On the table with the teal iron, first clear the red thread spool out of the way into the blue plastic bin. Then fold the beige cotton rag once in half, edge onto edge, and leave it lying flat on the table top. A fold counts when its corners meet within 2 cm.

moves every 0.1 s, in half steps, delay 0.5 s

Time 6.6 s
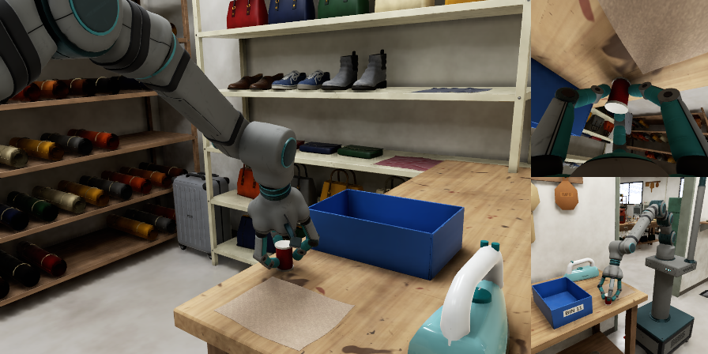C515 R505600476507589545403496524037t500471678i524514678m476514678e449486366

R502408502t500510496
R507406503500502500500
R528424504500510502500
R548448505505520503500
R568476509507528505500
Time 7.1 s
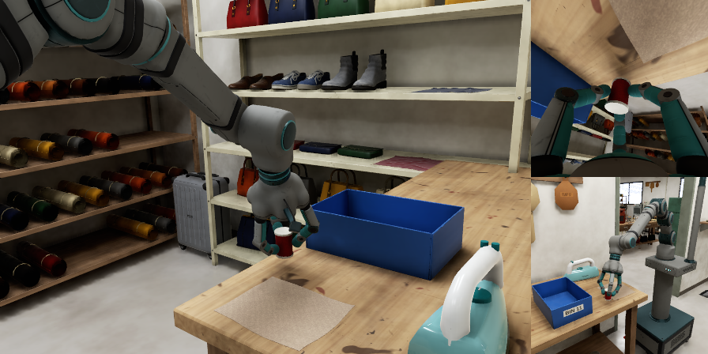C515 R505591476507589545403496524036t500472678i524514678m477514677e448483364

R581492512507532505500
R587500511507534503500
R585500511509534502500
R585500513511534504500
R587500513509534504500
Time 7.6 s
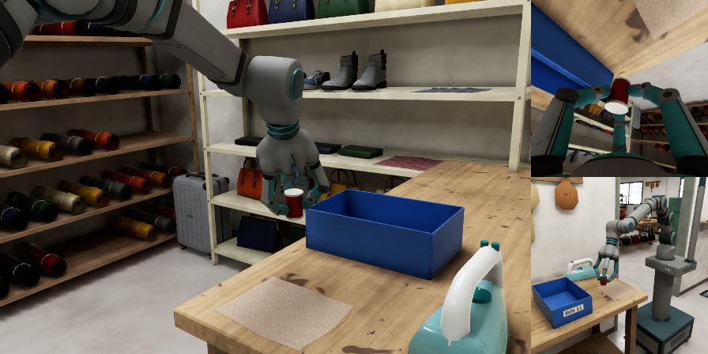C515 R513571477511588546406493534036t500472678i524513678m477514677e448478360

R587500511509534502500
R585500511509534502500
R585500513509534502500
R583500514509534502500t500511495m510493495
R578500511509530502500
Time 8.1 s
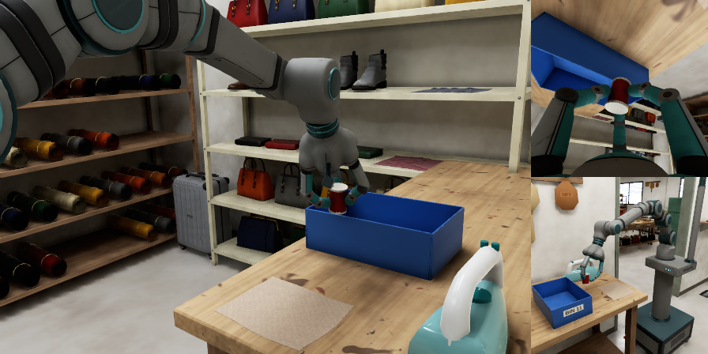C515 R537571481522585547423486562036t500472678i524513678m477514677e456485365

R570498511509526502500
R553500508506522501500
R538500506504516499500
R521498503502508500500
hold
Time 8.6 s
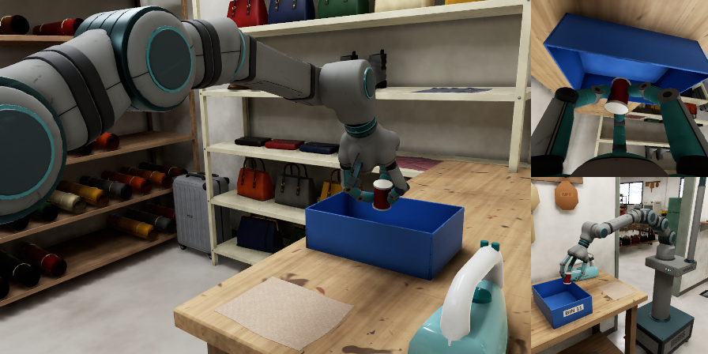C515 R561571484534583544447478582036t500472678i524513678m476513677e466500372

hold
R498500500502500498500
hold
R500500500500500500500
R500500500
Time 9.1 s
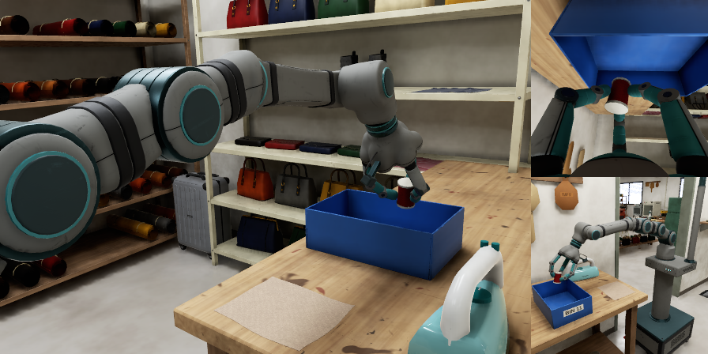C515 R572570486539582542460474588036t500472678i523514678m476513677e472514377

hold
Ri487490492
hold
R500510502
R503526505
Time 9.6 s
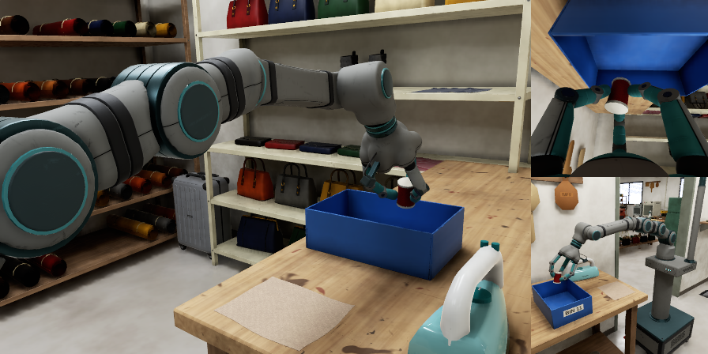C515 R572571486540581542460474588036t500472678i523514678m476513677e471513377

R506548507
R508566508
R510574510
R509574510
R508564508
R506550509
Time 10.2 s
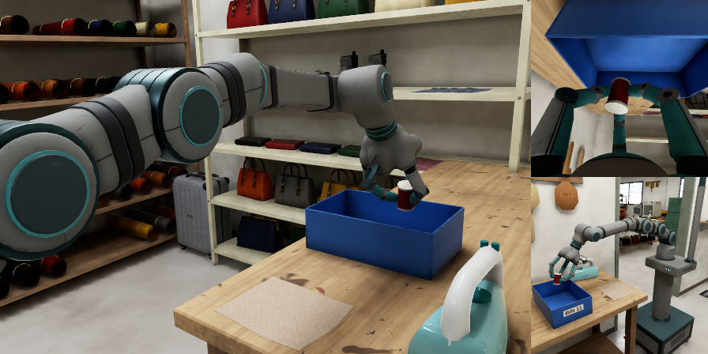C515 R573573486540581542460474588036t500472678i523513678m476513677e472516378

R505534505
R503522503
R503510503t500506498i493495497m505497498
R500506502t500499500i499500500m501500500
Rt500498500i502501500m498501500
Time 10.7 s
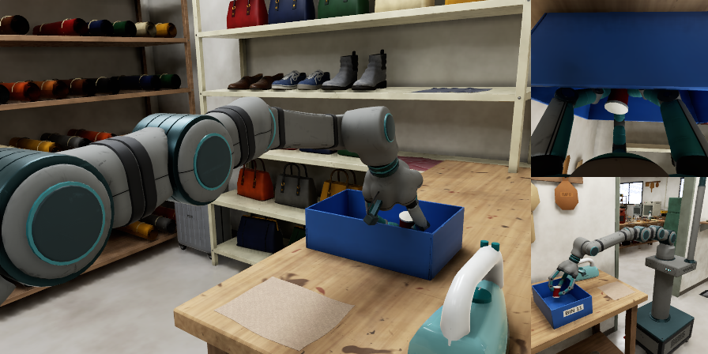C515 R575592489540582542460474588036t500472678i523513678m476513677e474529380

Rt500496500i504502500m497502500
Rt500492500i509505500m492505500
Rt500491500i509505500m492505501
Rt500495500i506504500
hold
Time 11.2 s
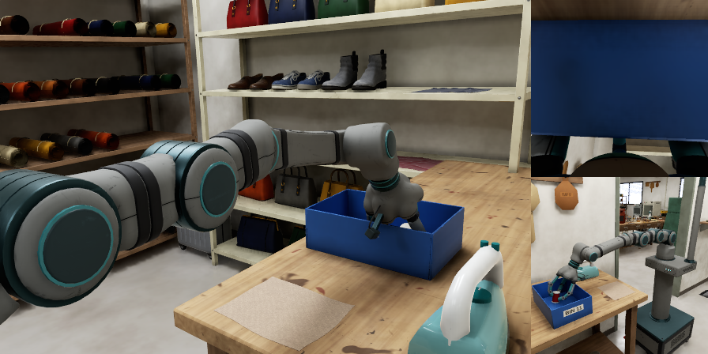C515 R576598490540581542460474588037t500471678i524514679m476514678e475536381

hold
hold
hold
R497480497
R494458493
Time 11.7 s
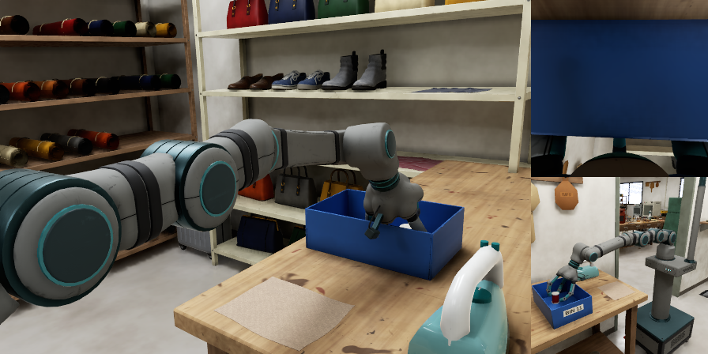C515 R576598490540581542460474588057t500461678i533519679m467519678e475536381

R492432492
R489428488t500496500i503502500m497502500
R479422482498498502500
R469430474497496503500e481406478
R453444466491494504500e475404473
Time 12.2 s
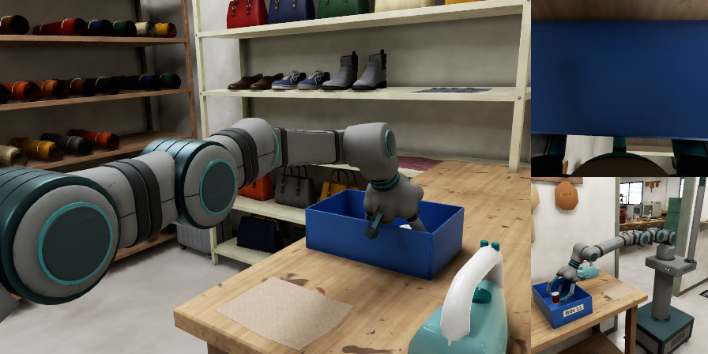C515 R575597489540581542460474588058t500461678i534520679m467519678e474534381

R432470454484488510500
R420490448482484510500
R418500445482484510500
R416510445480484511500
R418516447480484511500
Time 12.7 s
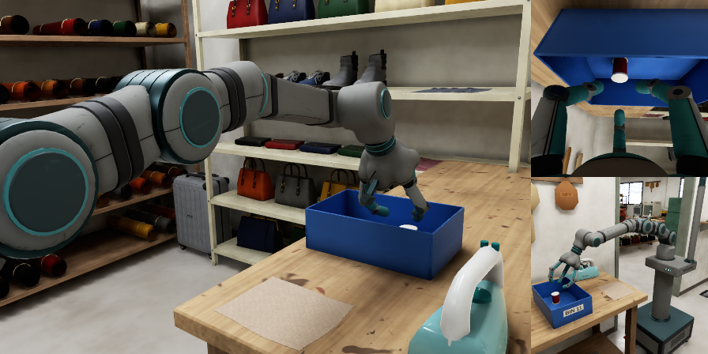C515 R571578485539582543458474587065t500458678i536521679m464521679e471512377

R419522449480484513500
R419528449480484513500
R421532450480484511500
R421536450480486511500
R421536450480486511500
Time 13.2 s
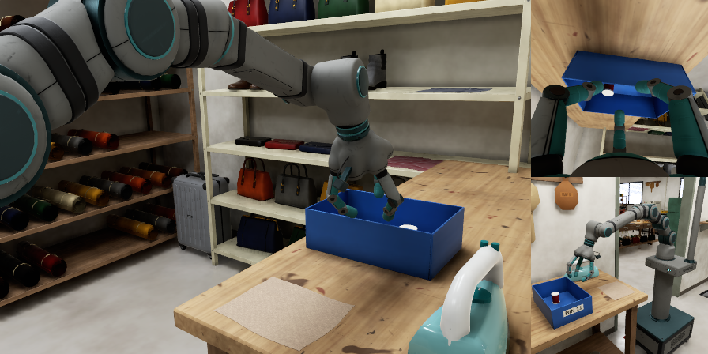C515 R549575471527590534448484584065t500457678i537521679m464521679e462490368

R421536450480484511500
R423534452482484510500
R423534452482484512500
R430540454482486510500
R441548464483488508500
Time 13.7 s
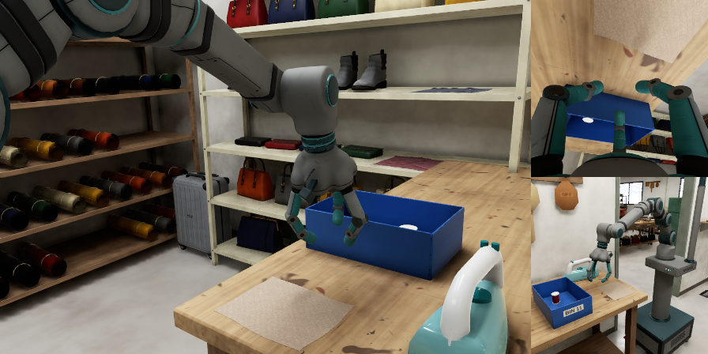C515 R527583456514597520438493578065t500457678i537521679m464521679e454481362

R459550474489492507500
R480546486
R493534495
R498528498
R500516500
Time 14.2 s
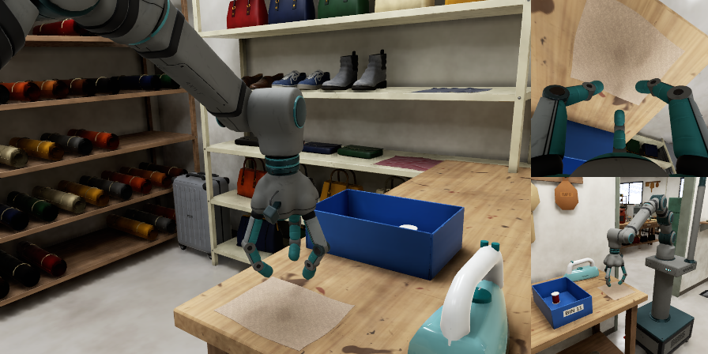C515 R505593442503600505427499569065t500457678i537521679m464521679e448477359

hold
R500498500
hold
hold
R500502500
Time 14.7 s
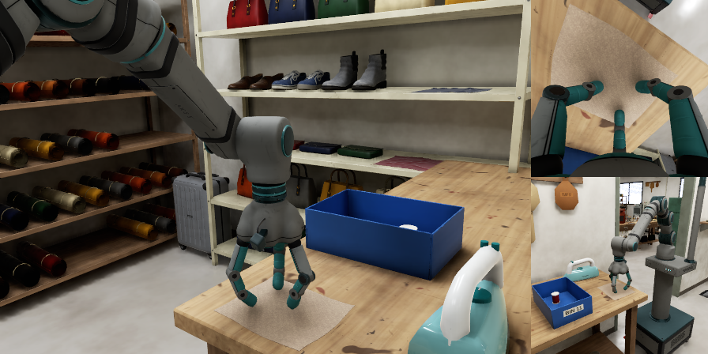C515 R499604438500600500425500566065t500457678i537521679m464521679e448479361

R500506500
R500508500
R500510500
Rt500501500i499499500m501499500
Rt500505499i493496498m507496498
R493508504500498500500t500510497i487493496m512493496
R484508510t500511497i486492495m514492495
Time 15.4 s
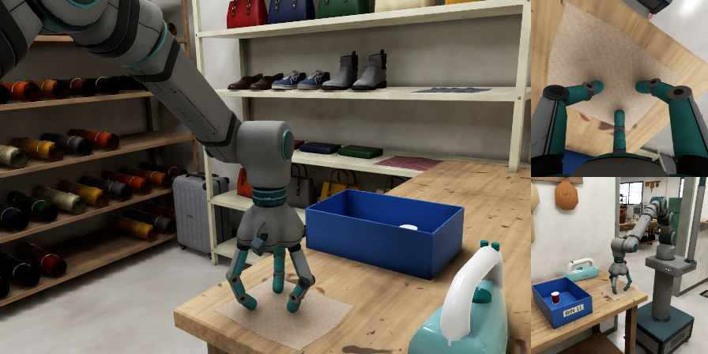C515 R499605438500600500425500566065t500457678i537521678m464521678e448480362

R472506521t500507499i492496498m507496498
R464504529500498500500t500502501i499500501m501499501
R459504534t500499502i503502503m497502503
R457506535
R456508533500498502500t500499501i503502502m497502502
R458508530t500499501
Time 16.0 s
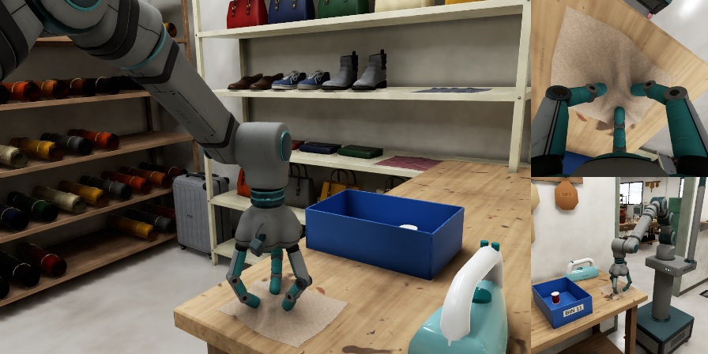C515 R498606440500600500424500565043t500466676i526515675m474515675e447481363

R463508527500498502500i503502501
R472510521t500499501i503502501m497502501
R482510512i503502502
hold
R496510499m498501501
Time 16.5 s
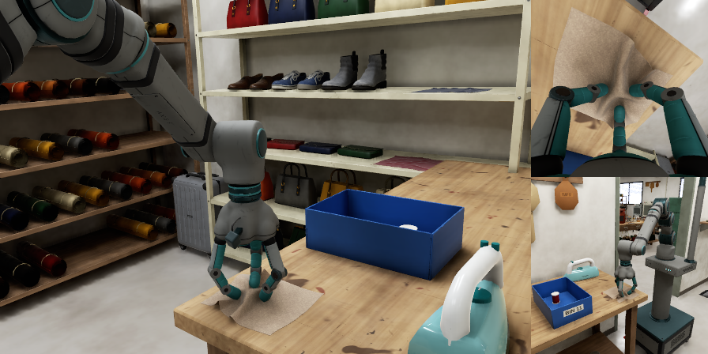C515 R487606449501600500423501564042t500467677i526515676m475515677e443482367

hold
hold
Rt500499500i503502501m498502501
Rt500496500i506504501m495504501
R496510499t500493500i509506501m492505501
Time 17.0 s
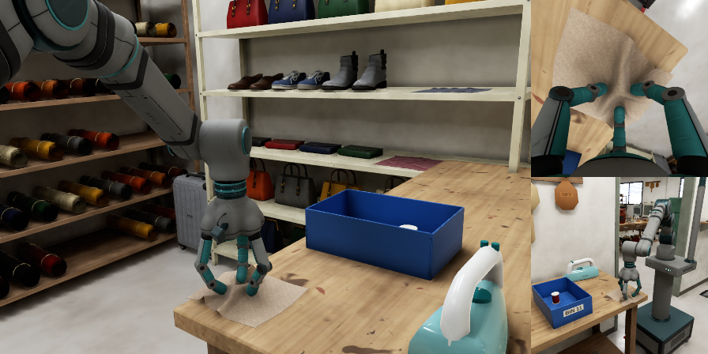C515 R481606454501600500423501563047t500465678i528516677m472516677e441484369

R496508499t500492501i509506502m491506502
Rt500493501i509506502m491506502
R498508498t500494501i508505502m492505502
R498508498i508505502m493505501
Rt500497501m493504501
Ri507504502
hold
Rt500502500i498499500m503498500
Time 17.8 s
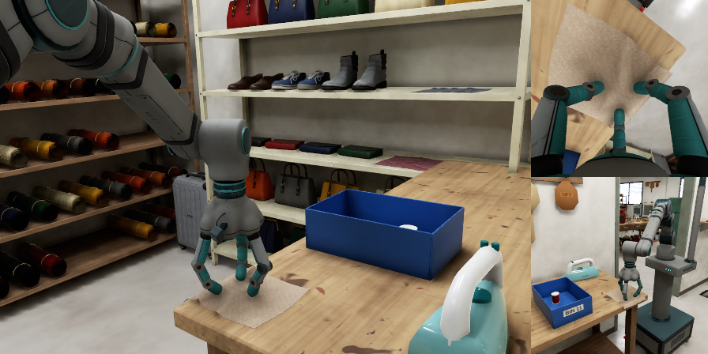C515 R481606454500600500423500563061t500458678i534520678m466520678e440484369

Rt500508498i490494497m511494497
Rt500512496i485491495m516490495
Rt500510497m513492496
Rt500504499i496497499m504497499
Rt500500502i502501502m498501502
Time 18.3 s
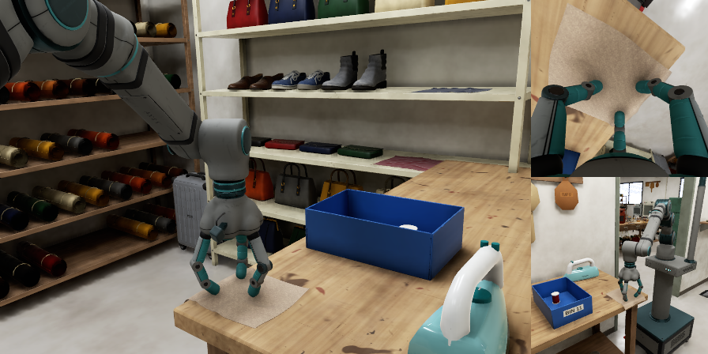C515 R481605454500600500423500563069t500456679i537522678m461523678e440484369

Rt500498502i505503503m496503503
Rt500497502i504503503m496503503
Ri503502502
R500504498t500498502m497502502
Rt500498502i503502502m497502502
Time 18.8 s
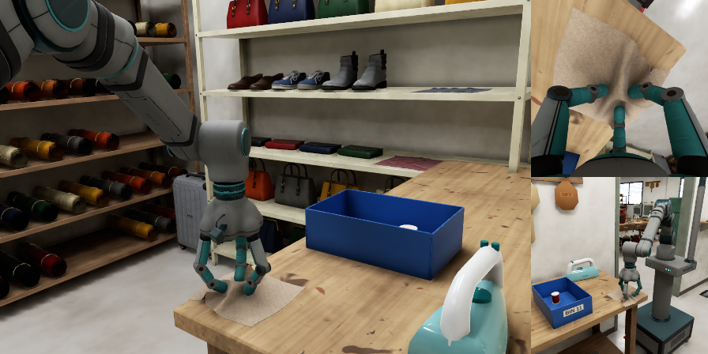C515 R481606454500600500423500563040t500467675i524513674m475514674e440484369

Rm497502501
R501508496t500494501i506504501m494504501
Rt500487501i512507501m488507501
R501510496t500484501i516509501m486508501
Rt500485501i515508501m486507501
Rt500488501i513507502m488506502
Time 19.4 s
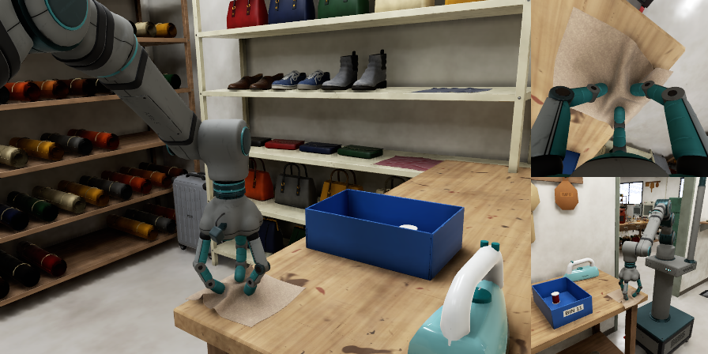C515 R480606454500600500423500563047t500466678i528516677m472516677e440484369

Rt500490501i511506502m489506502
Rt500491501i510506502m490506502
R499506496i511506503
R499498496t500493502m491505502
R499486496t500499501i503501502m498501501
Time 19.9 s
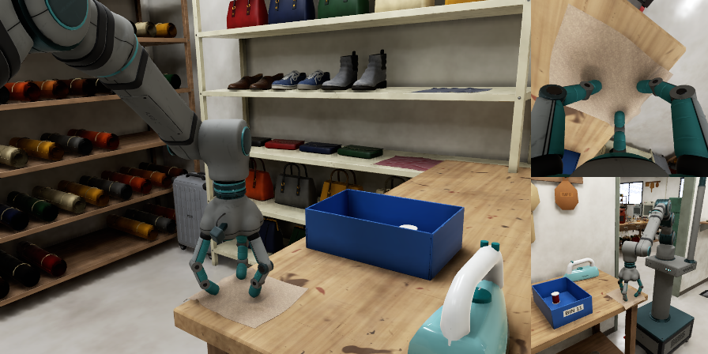C515 R481606454500600500423500563073t500453678i540523677m460523677e440484369

R500474498t500508499i491494498m511494498
R500470502t500515497i481489495m519489495
R500482502t500504499i496498499m503498499
Ri505503501m495503501
Rt500495501
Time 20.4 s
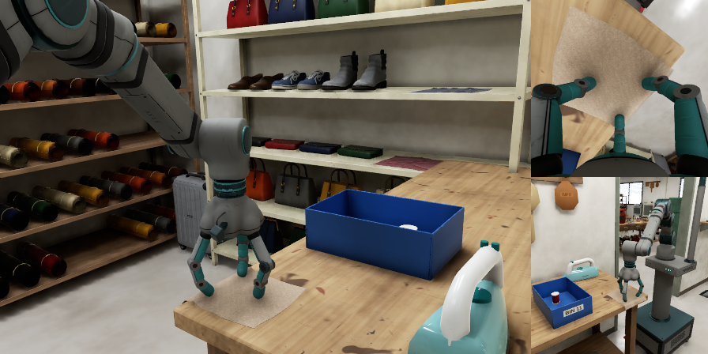C515 R481605453500600500423500563094t500443679i549528680m451528679e441483368

hold
hold
R515504486
R529508475
R536514471
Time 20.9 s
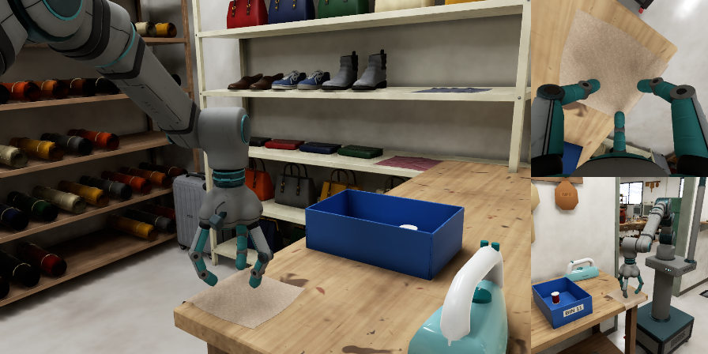C515 R481600454500600500423500563078t500450678i542524678m459524678e440482367

R535520474
R522524481
R508524490
R503514497
R503512497m499500501
